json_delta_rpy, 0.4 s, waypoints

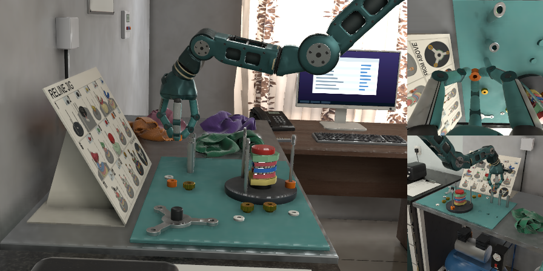R 625 -124 109, 1 -1 -100, -87 49 -1, 18, tips 0 -17 151, 15 8 151, -15 9 151. Base. Camera 536 1129 400, 2 -97 -23, -100 -3 3

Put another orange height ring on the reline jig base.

{"arm": {"position": {"x": -64.4, "y": 32.3, "z": 55.9}, "rotation": {"roll": 0.3, "pitch": 0.5, "yaw": -4.8}, "grip": 0.02, "thumb": {"thumb_x": 0.0, "thumb_y": 8.7, "thumb_z": -3.6}, "index": {"index_x": -11.5, "index_y": -7.1, "index_z": -5.6}, "middle": {"middle_x": 12.9, "middle_y": -8.0, "middle_z": -6.9}}, "base": {"forward": 0.1, "left": 0.0, "turn_left": 0.0}}
